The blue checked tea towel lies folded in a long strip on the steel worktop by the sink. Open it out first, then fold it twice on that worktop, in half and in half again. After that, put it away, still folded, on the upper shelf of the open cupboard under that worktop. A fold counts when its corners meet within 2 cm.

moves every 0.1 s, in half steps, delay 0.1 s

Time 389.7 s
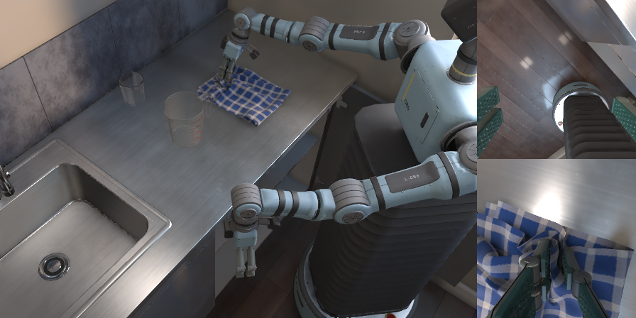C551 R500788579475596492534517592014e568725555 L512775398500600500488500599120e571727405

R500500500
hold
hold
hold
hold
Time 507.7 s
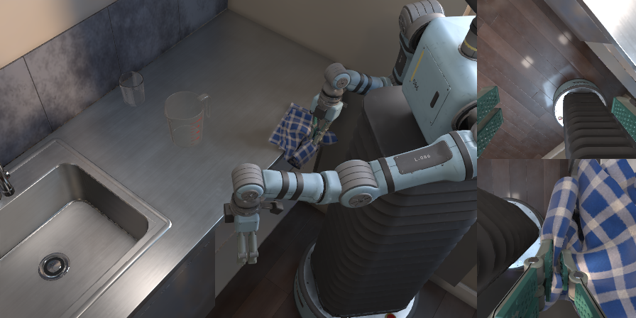C551 R574790510487598484422499562008e636755531 L512758398500600500488500599120e571710405

hold
hold
hold
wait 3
R500502500 L500502500
R500506500e503506503 L500506500e500506500
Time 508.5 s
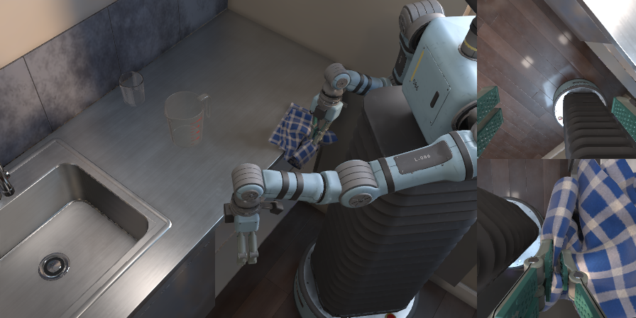C551 R574790510487598485422499562008e636756530 L512758398500600500488500599120e571710405

R500512500e501514504 L500512500e500514500
R501520502e501524502 L500520500e500524500
R500528500e501530502 L500528500e500530500
R500536500e503538501 L500536500e500538500
R502542499e503542501 L500542500e500542500
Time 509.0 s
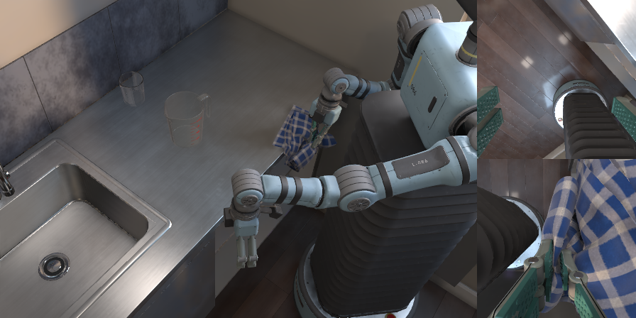C551 R574796510487598485422499562008e636760530 L512763398500600500488500599120e571714405

R502548499e504544501 L500548500e500546500
R500552500e504544499 L500552500e500546500
R500546500e502544499 L500546500e500546500
R500544500e501544502 L500544500e500546500
R500540500e501544502 L500542500e500544500
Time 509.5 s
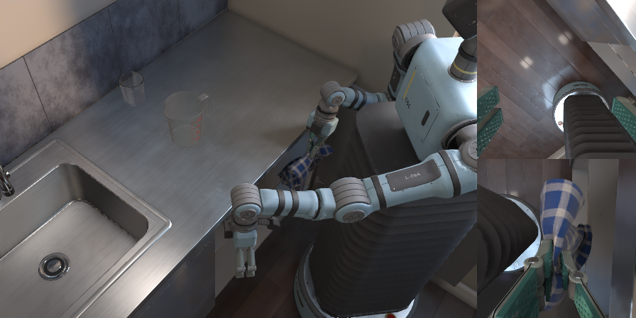C551 R574809510487598485422499562008e637771530 L512776398500600500488500599120e571726405

R500542500e501542502 L500542500e500544500
R500542500e500542500 L500542500e500544500
R500540500e500542500 L500540500e500544500
R500542500e500542500 L500542500e500544500
R500540500e501542502 L500540500e500542500
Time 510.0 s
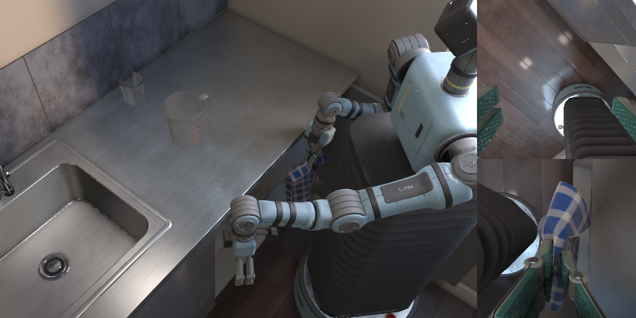C551 R574820510487598485422499562008e637782530 L512788398500600500488500599120e571737405

R500542500e503542501 L500544500e500544500
R500542500e500542500 L500542500e500544500
R500540500e500542500 L502540499e500542500
R500540500e500542500 L500540500e500542500
R500542500e503542501 L500544500e500542500
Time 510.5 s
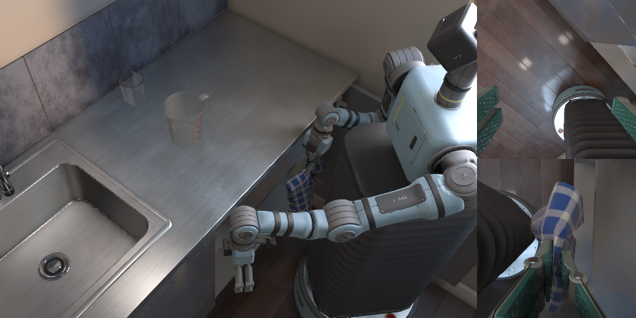C551 R574831510487598485422499562008e637793530 L512799398500600500488500599120e571748405

R500542500e503540501 L500542500e500542500
R500540500e503540501 L500540500e500542500
R502538499e500540500 L500538500e500540500
R500536500e500540500 L500536500e500540500
R500542500e500540500 L502540499e500542500
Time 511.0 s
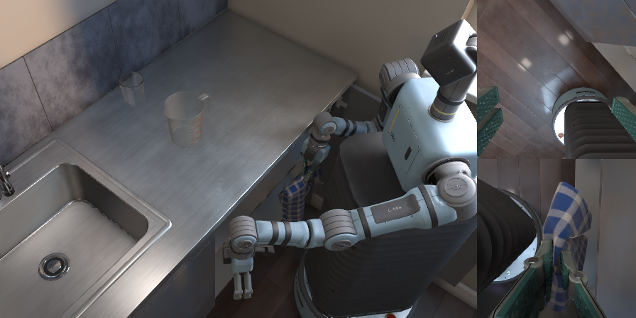C551 R574842510487598485422499562008e637804530 L512810398500600500488500599120e571759405

R500540500e501540502 L500540500e500540500
R502540499e503542501 L500542500e500542500
R500540500e501542502 L500540500e500542500
R500542500e500542500 L500542500e500544500
R500538500e500542500 L500540500e500542500
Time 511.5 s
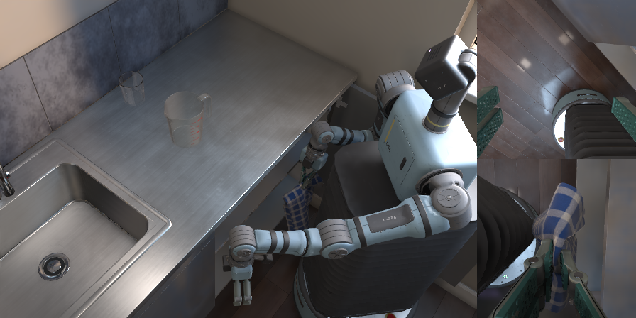C551 R574853510487598485422499562008e637815530 L512820398500600500488500599120e571770405

R500540500e500542500 L500542500e500544500
R500540500e500542500 L500540500e500542500
R500544500e503542501 L500542500e500542500
R500542500e503542501 L500542500e500544500
R500542500e500542500 L500542500e500544500
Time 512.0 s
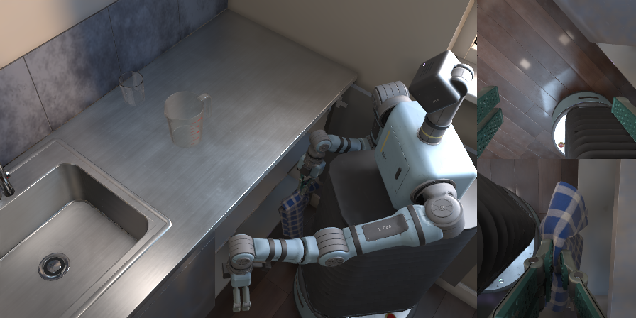C551 R574864510487598485422499562008e637826530 L512831398500600500488500599120e571781405

R500538500e500542500 L502540499e500542500
R500536500e498542501 L502536499e500542500
R500526500e497540503 L500528500e498536501
R500518500e498528501 L500518500e498524501
R500510500e500512500 L500510500e500512500
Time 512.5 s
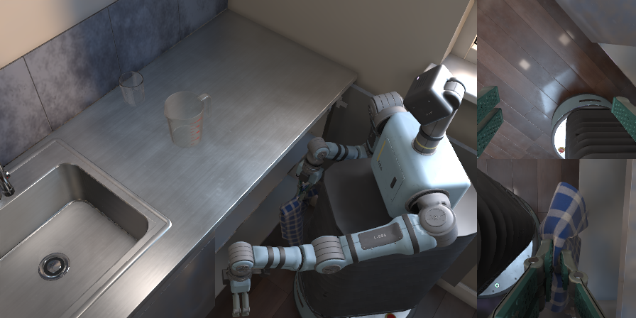C551 R574873510487598485422499562008e636837530 L512840398500600500488500599120e571792405

hold
hold
hold
hold
hold
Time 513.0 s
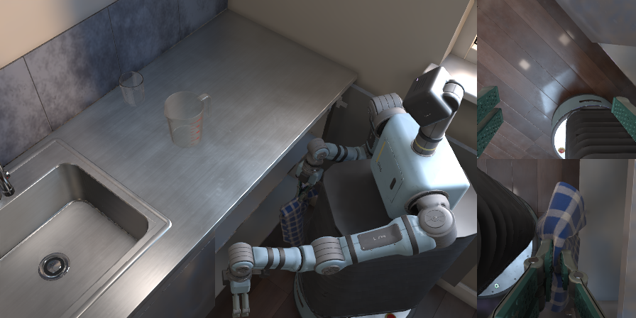C551 R574873510487598485422499562008e636839530 L512841398500600500488500599120e571793405

hold
hold
hold
hold
hold
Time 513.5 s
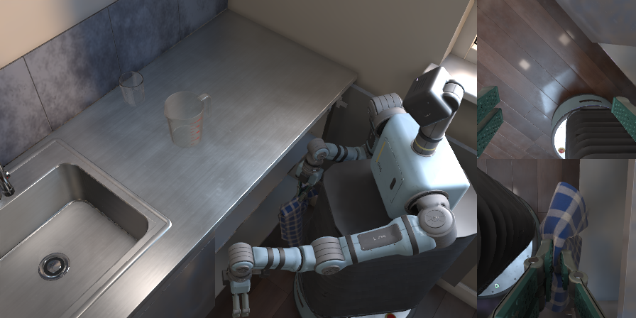C551 R574874510487598485422499562008e636839530 L512841398500600500488500599120e571793405

hold
hold
hold
hold
hold
